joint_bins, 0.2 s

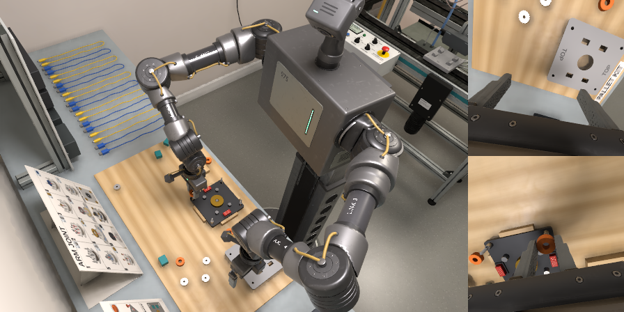R joints 82 12 -118 107 -64 -16 -5, 412 -109 83, 0 0 -100, 14 -99 0, 29. L joints 96 36 -124 123 -61 -12 96, 408 260 156, 0 0 -100, -97 -24 0, 110. Torso joints 905. Base. Camera 715 571 1250, -35 -51 -79, -87 49 7

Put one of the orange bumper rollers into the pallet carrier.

127 128 128 127 129 128 126 0 128 128 128 128 128 128 128 255 128 128 128 128
